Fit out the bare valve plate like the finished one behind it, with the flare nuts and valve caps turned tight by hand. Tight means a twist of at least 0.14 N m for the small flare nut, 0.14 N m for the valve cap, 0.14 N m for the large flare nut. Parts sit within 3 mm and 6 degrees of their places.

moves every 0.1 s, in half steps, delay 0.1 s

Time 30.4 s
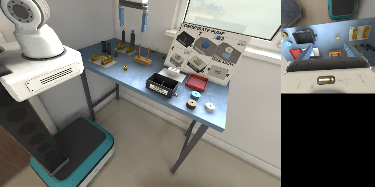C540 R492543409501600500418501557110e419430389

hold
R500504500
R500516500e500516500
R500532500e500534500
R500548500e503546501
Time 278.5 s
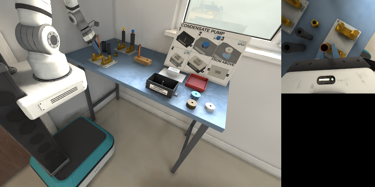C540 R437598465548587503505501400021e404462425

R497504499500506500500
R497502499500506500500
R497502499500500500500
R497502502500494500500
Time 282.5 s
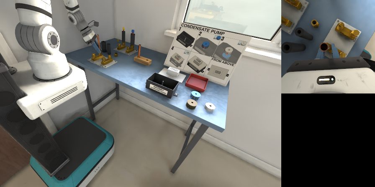C540 R437598465549587502502501400021e404463426

R497502504501496502500
R499502503501492502500
R498502505
R500502504500502500500
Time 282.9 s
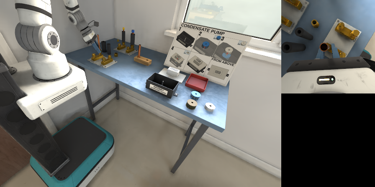C540 R437598465549587503504501400021e404462425

R500502504500506500500
R503502505
R503502505501500502500
hold
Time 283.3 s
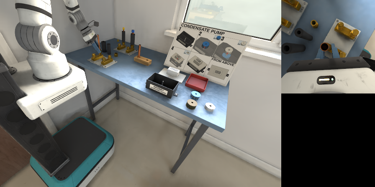C540 R437598465548587502502501400021e404463426

hold
R503502505502504499500
R502502503502518499500
R502502503502532499500
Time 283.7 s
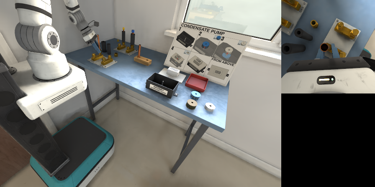C540 R437598465549587498494501400021e404463426

R502500503502538499500
R502500503502540499500
R501500502502540499500
R501500502502540499500
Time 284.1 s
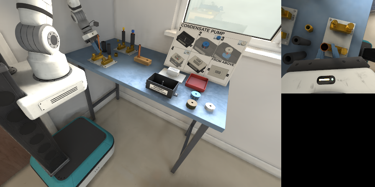C540 R436598465547587486469501405021e405465430

R502500503502540499500
R502502503502542499500
R502500503502540499500
R502500503502540499500
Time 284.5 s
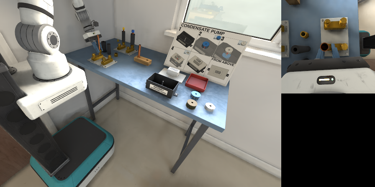C540 R436598464540587472441501419021e407467434

R502502503502540499500
R502500503502540499500
R502500503502540499500
R502502503502540499500
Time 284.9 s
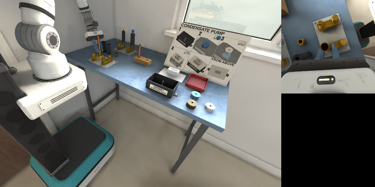C540 R436598464530587461420501440021e409469437

R502500503502540499500
R502500503502540499500
R502502503502540499500
R502502503502540499500
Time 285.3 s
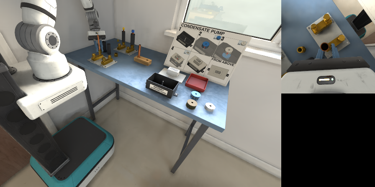C540 R436598465518587455406501465021e413471439

R502500503502540499500
R502500503502540499500
R502500503502540499500
R502502503502540499500
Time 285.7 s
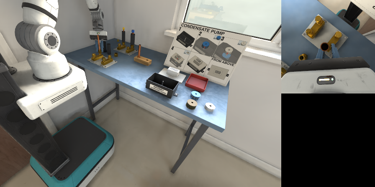C540 R436598465506587452401501489021e417472440

R502500503502542499500
R502500503502542499500
R502500503500540500500
R502502503500540500500
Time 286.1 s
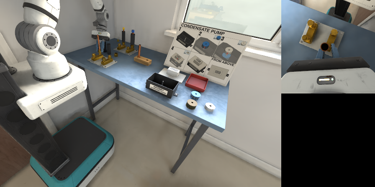C540 R435598465490587452402500521021e421473440

R502500503502540499500
R502500503501540497500
R502500503501540497500
R502502503502536499500
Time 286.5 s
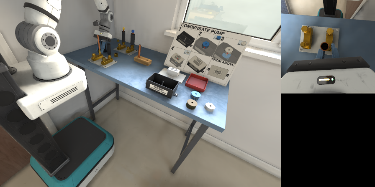C540 R435598465479587456411501545021e425474439

R503502505502520499500
hold
hold
R504500503502506499500
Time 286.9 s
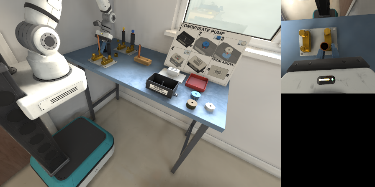C540 R435598465475587458415501553021e426474438

R502500503502522499500
R502500503502534499500
R503502505500540500500
R503500505500540500500
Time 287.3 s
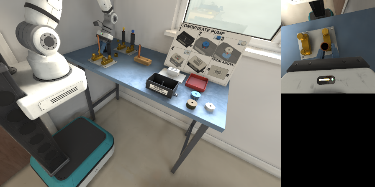C540 R435598465467587464427501568021e429473437

R503500505502540499500
R503500505501542497500
R503502505501542497500
R502500503502542499500
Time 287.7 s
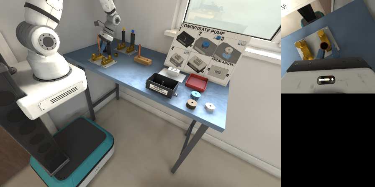C540 R435599466458587474450501586021e431472434

R503500505502540499500
R503500505500540500500
R503500505499540498500
R503500505501542497500
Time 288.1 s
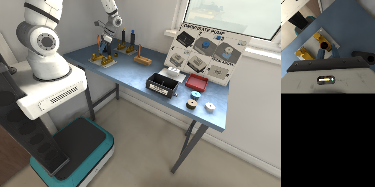C540 R435599466452587487476501597021e433471430

R503502505501542497500
R504500503502542499500
R505500504500542500500
R505502504500542500500
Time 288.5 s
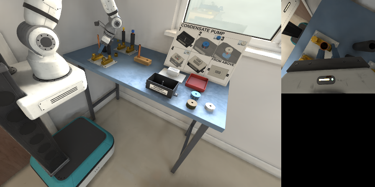C540 R436599466450587502505501600021e434469426

R503500505499540498500
R505500504499540498500
R504500503501542497500
R505502504502542499500
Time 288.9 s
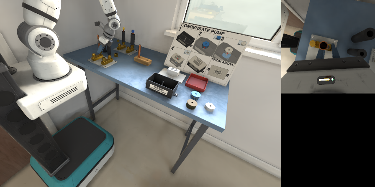C540 R436599466453587515533501594021e433467422

R505502504500542500500
R504500503499542498500
R504500503499542498500
R505502504499540498500
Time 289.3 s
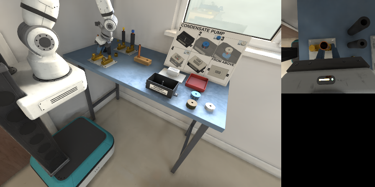C540 R436599466459587528559501581021e431465418

R504502503500540500500
R504502503500542500500
R504502503500542500500
R504500503499534498500
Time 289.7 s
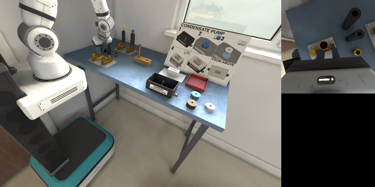C540 R436599466469587539579501561021e429463415

R504500503497520499500
hold
hold
R500500500500500500500
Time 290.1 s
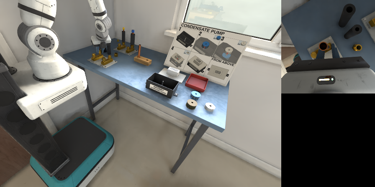C540 R436599466472587541584502554021e427462414

hold
hold
hold
R500500500500500500514
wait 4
